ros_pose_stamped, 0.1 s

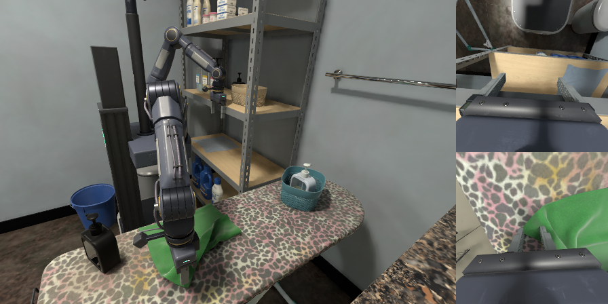R -117 -746 674, 0 0 -100, 10 99 0, 34. L 374 -48 892, 0 0 -100, 0 100 0, 110. Camera -237 -1126 1197, 50 77 -41, 85 -53 4
right_pose: {position: {x: -0.1173, y: -0.7463, z: 0.6740}, orientation: {x: 0.052, y: 0.999, z: 0.001, w: 0.002}}
right_gripper: {position: 0.0335}
left_pose: {position: {x: 0.3739, y: -0.0477, z: 0.8920}, orientation: {x: 0.000, y: -1.000, z: -0.001, w: 0.001}}
left_gripper: {position: 0.1100}

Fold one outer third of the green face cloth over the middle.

right_pose: {position: {x: -0.1174, y: -0.7461, z: 0.6681}, orientation: {x: 0.052, y: 0.999, z: 0.000, w: -0.002}}
left_pose: {position: {x: 0.3740, y: -0.0476, z: 0.8920}, orientation: {x: 0.000, y: -1.000, z: -0.001, w: 0.000}}
